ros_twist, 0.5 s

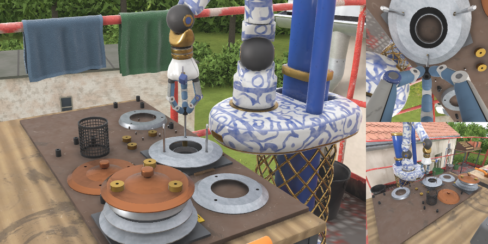R 353 55 939, -7 -1 -100, 50 -86 -3, 9, tips 0 -12 146, 11 6 146, -11 6 146. Base. Camera 955 1092 1361, -46 -81 -36, -87 50 0

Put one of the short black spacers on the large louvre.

twist: {linear: {x: 0.001, y: 0.001, z: -0.111}, angular: {x: 0.00, y: 0.00, z: 0.00}}
gripper: {position: 0.000}
thumb: {thumb_x: 0.000, thumb_y: 0.000, thumb_z: 0.000}
index: {index_x: 0.000, index_y: 0.000, index_z: 0.000}
middle: {middle_x: 0.000, middle_y: 0.000, middle_z: 0.000}
cmd_vel: {linear: {x: 0.000, y: 0.000}, angular: {z: 0.000}}
